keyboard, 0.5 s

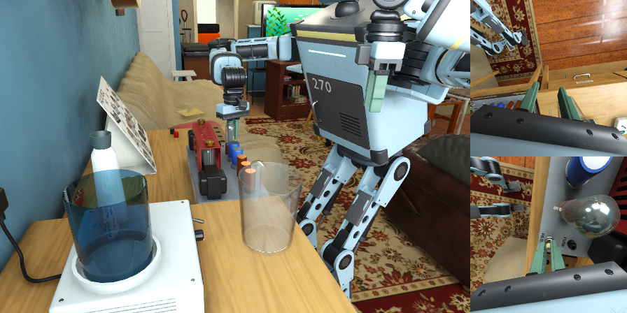R -5 400 1094, 0 100 -1, -81 -1 -59, 9. L 283 163 648, 0 100 0, -15 0 -99, 38. Base. Camera 496, 0 40 92, 100 -1 0

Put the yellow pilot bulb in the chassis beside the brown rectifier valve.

R> f7 x3
